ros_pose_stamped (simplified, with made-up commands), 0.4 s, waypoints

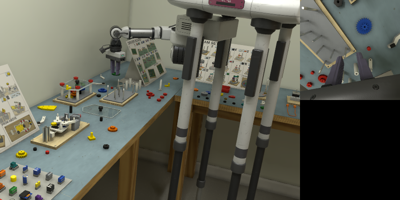R 707 -90 125, -1 -4 -100, 99 -11 -1, 28. Base. Camera -516 1405 661, 51 -79 -34, -82 -57 9
pose: {position: {x: 0.7072, y: -0.0898, z: 0.1251}, orientation: {x: 0.744, y: 0.668, z: -0.017, w: 0.011}}
gripper: {position: 0.0285}
base: {forward: 0.0000, left: 0.0000, turn_left: 0.000}

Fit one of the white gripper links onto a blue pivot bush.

pose: {position: {x: 0.7466, y: -0.2125, z: 0.0773}, orientation: {x: 0.767, y: 0.642, z: -0.003, w: -0.001}}
base: {forward: -0.0002, left: 0.0000, turn_left: 0.000}
